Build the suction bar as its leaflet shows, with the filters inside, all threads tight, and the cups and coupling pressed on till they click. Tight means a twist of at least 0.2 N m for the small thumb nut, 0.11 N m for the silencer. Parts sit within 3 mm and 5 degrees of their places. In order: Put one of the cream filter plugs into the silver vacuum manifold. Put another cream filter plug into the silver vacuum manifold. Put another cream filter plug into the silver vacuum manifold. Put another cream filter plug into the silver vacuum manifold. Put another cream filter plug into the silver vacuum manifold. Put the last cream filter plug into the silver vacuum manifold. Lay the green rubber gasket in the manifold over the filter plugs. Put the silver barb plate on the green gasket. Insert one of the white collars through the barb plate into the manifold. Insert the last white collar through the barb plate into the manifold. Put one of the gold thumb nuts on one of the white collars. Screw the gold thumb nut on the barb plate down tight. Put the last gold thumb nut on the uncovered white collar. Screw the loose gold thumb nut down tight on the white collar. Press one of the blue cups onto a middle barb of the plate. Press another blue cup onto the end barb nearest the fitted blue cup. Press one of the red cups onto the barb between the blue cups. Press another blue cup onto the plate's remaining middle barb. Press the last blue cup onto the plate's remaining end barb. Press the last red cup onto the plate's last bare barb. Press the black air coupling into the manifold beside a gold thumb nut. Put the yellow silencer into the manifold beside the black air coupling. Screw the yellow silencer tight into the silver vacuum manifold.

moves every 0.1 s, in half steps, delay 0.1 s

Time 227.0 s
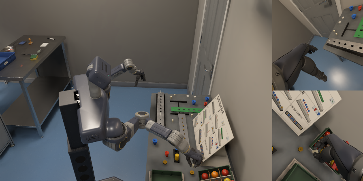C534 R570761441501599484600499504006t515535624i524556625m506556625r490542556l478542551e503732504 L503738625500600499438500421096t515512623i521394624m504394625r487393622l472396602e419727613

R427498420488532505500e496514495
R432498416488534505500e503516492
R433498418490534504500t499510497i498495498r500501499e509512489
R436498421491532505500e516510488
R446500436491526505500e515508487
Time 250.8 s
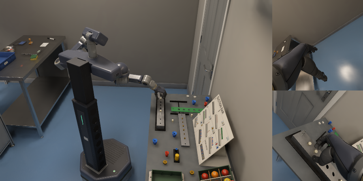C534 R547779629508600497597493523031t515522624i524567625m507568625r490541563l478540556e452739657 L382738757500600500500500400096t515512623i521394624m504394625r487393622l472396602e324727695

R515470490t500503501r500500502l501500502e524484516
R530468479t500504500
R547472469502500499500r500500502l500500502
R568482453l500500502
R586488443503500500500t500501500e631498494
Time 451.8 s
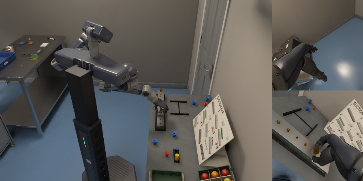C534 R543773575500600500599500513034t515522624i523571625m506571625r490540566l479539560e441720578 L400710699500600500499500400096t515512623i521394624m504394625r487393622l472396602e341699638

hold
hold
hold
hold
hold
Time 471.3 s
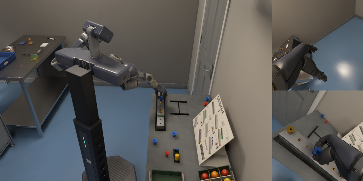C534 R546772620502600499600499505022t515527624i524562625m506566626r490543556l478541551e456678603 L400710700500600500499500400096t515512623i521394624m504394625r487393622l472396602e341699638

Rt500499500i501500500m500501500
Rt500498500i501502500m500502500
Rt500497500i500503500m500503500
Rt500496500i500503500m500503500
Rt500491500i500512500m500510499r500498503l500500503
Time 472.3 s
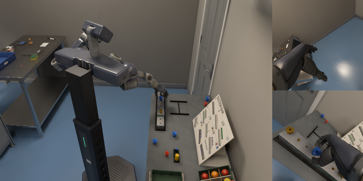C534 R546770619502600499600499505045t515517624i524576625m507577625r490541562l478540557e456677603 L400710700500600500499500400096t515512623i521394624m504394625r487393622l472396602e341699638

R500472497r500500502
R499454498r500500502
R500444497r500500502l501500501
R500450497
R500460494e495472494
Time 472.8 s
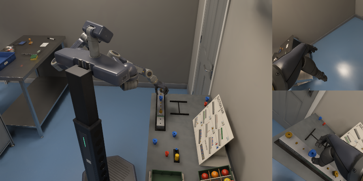C534 R546759619501600499600499505045t515517624i524576625m507577625r490541565l479539559e454670602 L400710700500600500499500400096t515512623i521394624m504394625r487393622l472396602e341699638

R502478496l500500501
hold
R502500499
hold
hold
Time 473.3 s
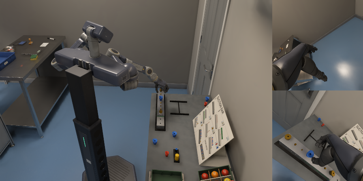C534 R546756620501600499600499505045t515517624i524576625m507577625r490541566l479539560e454667601 L400710700500600500499500400096t515512623i521394624m504394625r487393622l472396602e341699638

Re494516500
Re487530498
R500498497e483534496
Re493520498
hold
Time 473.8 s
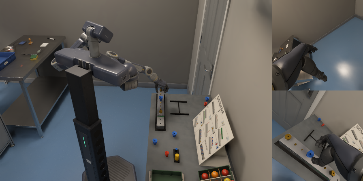C534 R546756620502600499600499505045t515517624i524576625m507577625r490541566l479539560e451672601 L400710700500600500499500400096t515512623i521394624m504394625r487393622l472396602e341699638

hold
hold
B502500502
B510501507
B521503514
B531505521
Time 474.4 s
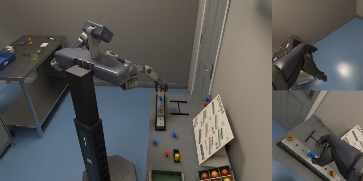C534 R546756625502600500600498507045t515517624i524576625m507577625r490541566l479539560e452672605 L398709702501600500501500400096t515512623i521394624m504394625r487393622l472396602e342699640

B539506526
B545507531
B549508534
B551508536
B550508535
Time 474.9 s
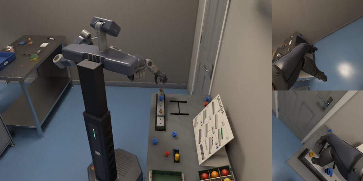C534 R547756663502600499598499519045t515517624i524576625m507577625r490541566l479539560e455672630 L391710721500600500513500401096t515512623i521394624m504394625r487393622l472396602e342699652

B547508533
B542507529
B536505525
B527504519
B516503511
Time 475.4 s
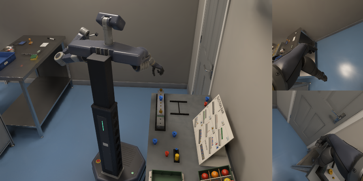C534 R544756694502600499596499529045t515517624i524576625m507577625r490541566l479539560e456672652 L382710737501600500523499403096t515512623i521394624m504394625r487393622l472396602e340699662

hold
hold
hold
hold
hold
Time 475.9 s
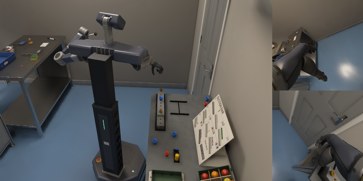C534 R543756695502600500595499530045t515517624i524576625m507577625r490541566l479539560e456672653 L381709736501600500524500403096t515512623i521394624m504394625r487393622l472396602e340699662

hold
hold
hold
hold
hold
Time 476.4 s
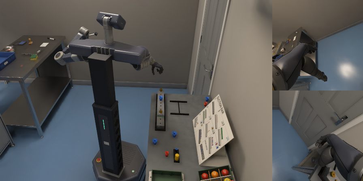C534 R543756696502600499595499530045t515517624i524576625m507577625r490541566l479539560e456672654 L381710737500600500524500403096t515512623i521394624m504394625r487393622l472396602e340699663

R521500487500504500500
R543502476500510500500
R565504462500516500500e541496531
R581504450500520500500e558492539
R590504445501522502500
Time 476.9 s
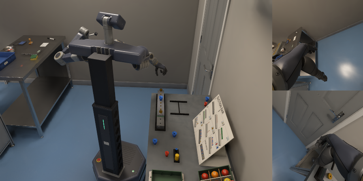C534 R556757688502600499598499519045t515517624i524576625m507577625r490541566l479539560e465671660 L381710737501600500524500403096t515512623i521394624m504394625r487393622l472396602e340699663

R591506444501522502500
R591506444500522500500e574508536
R590508445500524500500e579512532
R590510445502524499500e579518526
R591512444502522499500e582526521
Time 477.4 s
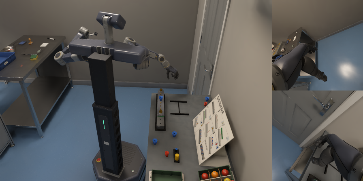C534 R581759674500600499600500497045t515517624i524576625m507577625r490541566l479539560e486673669 L381710737501600500524500403096t515512623i521394624m504394625r487393622l472396602e340699662

R591512444500522500500e584526517
R590514445500522500500e583532512
R590518445502522499500e582534505
R589520443502522499500e584540498
R587520445500522500500e586542491
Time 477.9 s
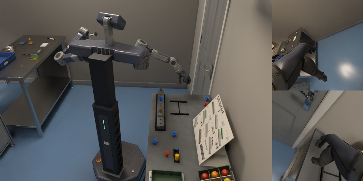C534 R606764659500600500597500476045t515517624i524576625m507577625r490541566l479539560e510681672 L381710737501600500524500403096t515512623i521394624m504394625r487393622l472396602e340699663

R588522446500522500500e587542484
R588524446502522499500e586546477
R588524446502522499500e583546470
R588524446500522500500e583546461
R586526446500522500500e584546453
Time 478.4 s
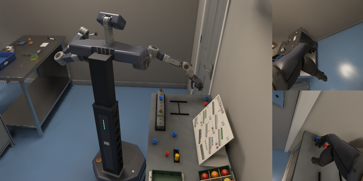C534 R631771645499600500590500456045t515517624i524576625m507577625r490541566l479539560e534693665 L382710737501600500524500403096t515512623i521394624m504394625r487393622l472396602e340699662

R584528447502522499500e583546443
R578530453502520499500e578540437
R558532463502514499500e562534443
R537530475500510497500e538528456
R518518490
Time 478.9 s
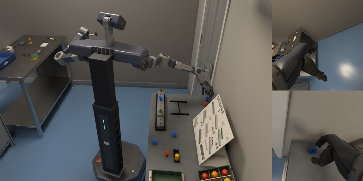C534 R649779634500600500581500442045t515517624i524576625m507577625r490541566l479539560e552703649 L382710737500600500524500403096t515512623i521394624m504394625r487393622l472396602e340699663

R505504496
hold
hold
hold
hold
R498514501
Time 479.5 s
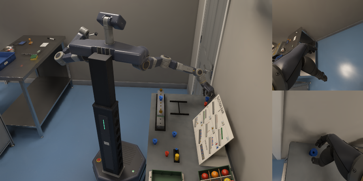C534 R650780633500600500581500442045t515517624i524576625m507577625r490541566l479539560e553703649 L382710737500600500524500403096t515512623i521394624m504394625r487393622l472396602e340699663

R498526501
R499528498
R499522498
hold
R499502498
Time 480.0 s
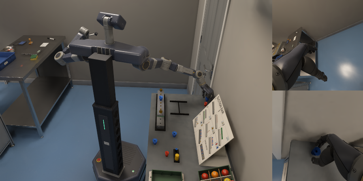C534 R650786634500600500581500442045t515517624i524576625m507577625r490541566l479539560e554707646 L382710737500600500524500403096t515512623i521394624m504394625r487393622l472396602e340699663

R499498498501500502500
hold
hold
Rt500504500i500496500m500496500
Rt500512500i500488500m500488500
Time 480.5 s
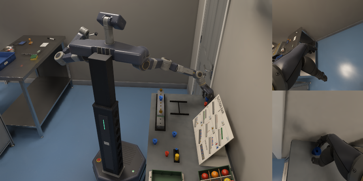C534 R650786634499600500581501442043t515518624i524575625m507576625r490541566l479539560e554707646 L382710737500600500524500403096t515512623i521394624m504394625r487393622l472396602e340699663

Rt500512500i500488500m500488500
Rt500511500i500487500m500488500
Rt500502500i500499500m500499500
Rt501505499i499499499m500499499l500500499
Rt501510497i499498498m499497498r500500497l500500498
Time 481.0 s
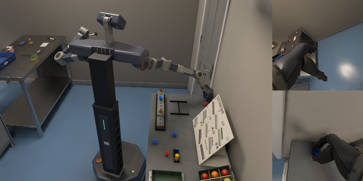C534 R650786634500600500581500442026t515526625i524565626m507567626r490541566l479539560e554707646 L382710737500600500524500403096t515512623i521394624m504394625r487393622l472396602e340699663

Rt501512496i499495498m499495497l501500497
R497496497t501510497r500500497
R490482498t500511497i499493498m500493498r500500497l501501498
R476464500l500500498
R447454504i499493499r500500497l500500498e448466559
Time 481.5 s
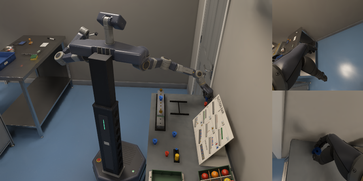C534 R647782634500600500581501442022t515528624i524564625m506565625r490541561l479540556e551705650 L382710737500600500524500403096t515512623i521394624m504394625r487393622l472396602e340699663

R419456505e426460570
R400460505r500500497l500501498e415462567
R394464503e411466557
R394466503500502500500e406464548
R395468505i499495499r499501498l500501498e408464538
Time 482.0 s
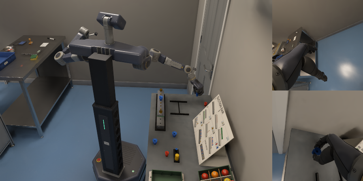C534 R621772636501600501581500441020t515528624i524563625m506564625r490541558l479541553e528694667 L381710737500600500524500403096t515512623i521394624m504394625r487393622l472396602e340699663

R395470505e407468528
R394474503e404466521
R392478504r500502499e399472512
R391480506500502503500e394476503
R392482504e391476494
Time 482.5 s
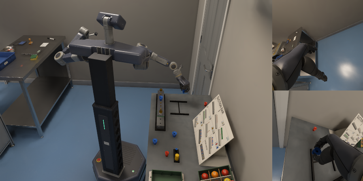C534 R591765637500600500581500441020t515529624i523563626m506564625r490543556l478542551e500685672 L381710737500600500524500403096t515512623i521394624m504394625r487393622l472396602e340699663

R392486504e388478484
R393488506e386484473
R393490506e388488460
R393494506e388488449
R399498503e395488441
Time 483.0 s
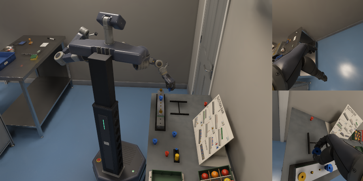C534 R561761639500600500580500441020t515529624i523563626m506564625r490543556l478542551e468680662 L381710737500600500524500403096t515512623i521394624m504394625r487393622l472396602e340699663

R419508502
R446516502
R474514501500502503500
hold
hold
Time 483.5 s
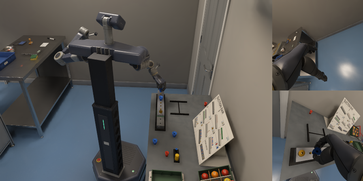C534 R548764640499600500580501440021t515528624i523563626m506564625r490543556l478542551e455681653 L381710737501600500524500403096t515512623i521394624m504394625r487393622l472396602e340699663

hold
hold
hold
R502508496502500496500
R503518497503500492500
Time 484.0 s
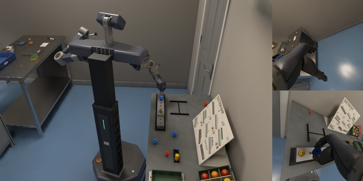C534 R548764640500600501580500440023t515527624i524564626m506565625r490543556l478542551e455681653 L381710737501600500524500403096t515512623i521394624m504394625r487393622l472396602e340699663

R502520499503500495500
R502518499
R502518499
R502516496
R502510496
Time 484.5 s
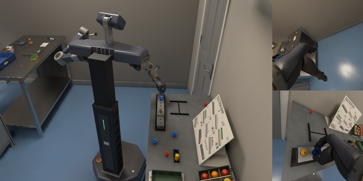C534 R548769640503600502580499440024t514526624i524564626m506566625r490543556l478542551e454686652 L381710737501600500524500403096t515512623i521394624m504394625r487393622l472396602e340699663

hold
hold
hold
R502502499t501522494i499489496m500490496r500500501
R502506499t503535486i498482493m499483492l500500501e504496505
R500510497t505540482i497479492m499480491e503500503
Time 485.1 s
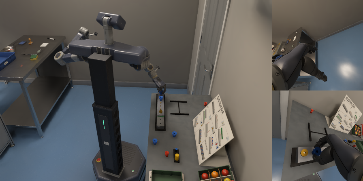C534 R548770640503600502580499440023t514527624i524564626m506566625r490543556l478542551e455686653 L381710737501600500524500403096t515512623i521394624m504394625r487393622l472396602e340699663

R500512497t506541481m499479490l501500500
R500512497i496479492r500500499l500500499
R500518497
R500522497
R500526497
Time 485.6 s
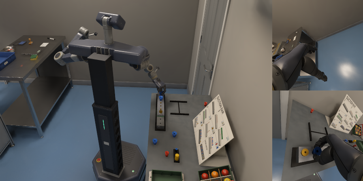C534 R548772640504600502580498440021t514528624i525563625m506565625r490543556l478542551e455687653 L381710737501600500524500403096t515512623i521394624m504394625r487393622l472396602e340699663

R500526497
hold
hold
R500512497t506535485i496484494m499483494
R500504497t505531488i496486495m499485495
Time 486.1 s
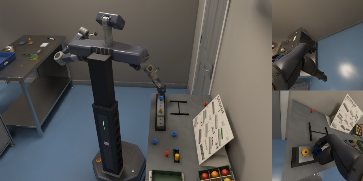C534 R549772640504600502580498440020t513528624i525562625m506564624r490543556l478542551e455688653 L381710737501600500524500403096t515512623i521394624m504394625r487393622l472396602e340699663

R500496497t505529489i496487495m500486495
R500492497t504527490i497488495m500487495
R499490496t504525491m500487495
Rt504524492i498488496m500488496
hold
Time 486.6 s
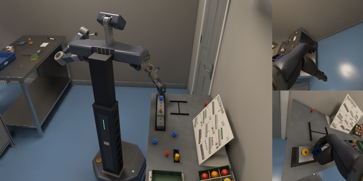C534 R549772640503600502580499440022t514528624i525563625m505565625r490543556l478542551e455687652 L382710737500600500524500403096t515512623i521394624m504394625r487393622l472396602e340699663

R500492497t503523492
Rt502517495i498491497m500491496
Rt501506499i499497499m500497499
Rt500499500i500501500m500501500
Rt500498500i500502500m500502500
Rt500498500i500503500m500503500
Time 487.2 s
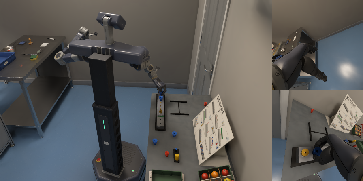C534 R549771640503600502580499440026t513526625i525565626m506567626r490543556l478542551e455687652 L381710737500600500524500403096t515512623i521394624m504394625r487393622l472396602e340699663

Rt500497500i500504500m500503500
Rt501491500i500511500m500511500r500498504l501498502
Rt501492500i499509500m500508500r500499504l501497503
Rt501495500m500504500r500498507l501498505
hold
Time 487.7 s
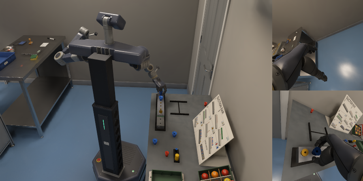C534 R548771640503600502580499440044t514517624i525576626m506577626r490541559l478539554e455686652 L381710737501600500524500403096t515512623i521394624m504394625r487393622l472396602e340699663

R500498497r500500504
R502480496r500500502l500500502
R505462496r500500502e496472501
R512452495l500500502e507466508
R526454490500498500500r500500501e517470517
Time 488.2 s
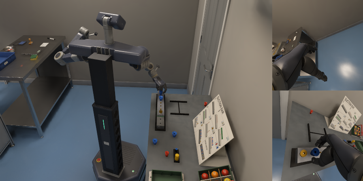C534 R549765640503600502580499440045t515517624i524576626m506576626r490540565l478539558e455681653 L381710737501600500524500403096t515512623i521394624m504394625r487393622l472396602e340699663

R553470485500496500500r500500501l501500502e550484539
R581486477500496500500e586494558
R599496474500494500500e611494565
R607502473500492500500e624496559
R605504469498492501500e627504545
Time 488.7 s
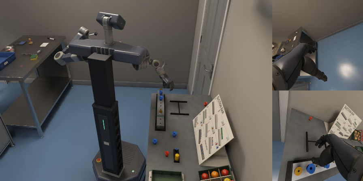C534 R568760635502600502582499443045t515517624i524576626m506576626r490540566l479539560e479678668 L381710737501600500524500403096t515512623i521394624m504394625r487393622l472396602e340699663

R607504467500494500500e626510531 Le501498502
R607508467500494500500e624518516
R605512469500494500500e616524505
R605516471500492500500e608526496
R605520471500492500500e609528484
